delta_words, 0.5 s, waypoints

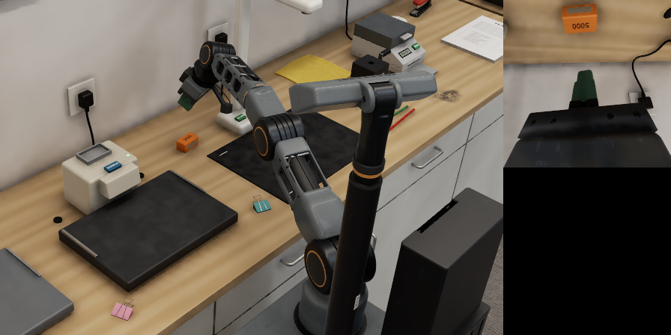R -108 1102 1806, -42 88 22, -46 1 -89, 0. Camera 1245, 3 58 81, 100 -6 0

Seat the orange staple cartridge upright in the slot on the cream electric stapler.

R right 12 down 58 near 3 cw 6 open 39
